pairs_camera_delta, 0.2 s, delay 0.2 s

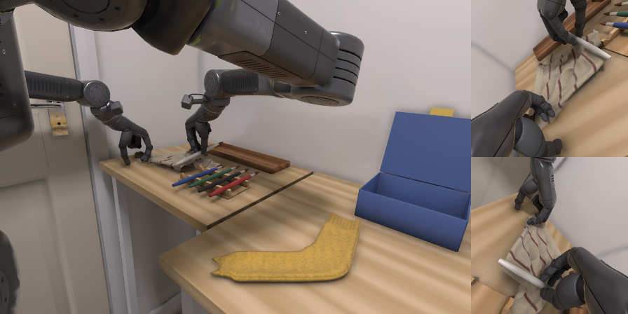R -106 -23 787, 7 91 41, -74 -23 64, 6, tips 14 35 125, 25 55 126, 6 57 126, -10 43 58, -22 41 53. L -305 7 804, -5 96 28, -67 17 -72, 38, tips 15 -20 125, 24 -73 125, 6 -73 125, -10 -40 66, -22 -39 60. Base. Camera 273, 3 -95 -30

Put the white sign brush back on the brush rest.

R: position x=-4 y=+9 z=-28 rotation rx=-0.7 ry=-2.6 rz=-0.2 grip=-6 thumb thumb_x=+1 thumb_y=+11 thumb_z=-3 index index_x=-1 index_y=-5 index_z=-2 middle middle_x=+0 middle_y=-4 middle_z=-2 ring ring_x=+0 ring_y=+0 ring_z=+0 little little_x=+1 little_y=+0 little_z=+1 | L: position x=-2 y=+3 z=+0 rotation rx=-0.3 ry=-0.2 rz=+0.4 grip=-1 thumb thumb_x=+0 thumb_y=+1 thumb_z=+0 index index_x=+0 index_y=+1 index_z=+1 middle middle_x=+0 middle_y=-1 middle_z=+0 ring ring_x=+0 ring_y=+0 ring_z=+0 little little_x=+0 little_y=+0 little_z=+0 | base forward=+0 left=+0 turn_left=+0.0
